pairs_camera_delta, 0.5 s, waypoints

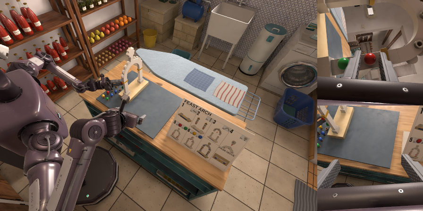R -123 36 701, 18 -13 98, 95 29 -13, 110. L -277 -168 1115, 99 -12 -3, -7 -40 -92, 31. Base. Camera 968, 6 -58 -81

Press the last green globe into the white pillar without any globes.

R: position x=-1 y=-1 z=+0 rotation rx=+0.0 ry=+0.1 rz=+0.0 | L: position x=-32 y=-1 z=+8 rotation rx=+6.4 ry=-14.8 rz=+3.8 | base forward=+0 left=+0 turn_left=+0.0
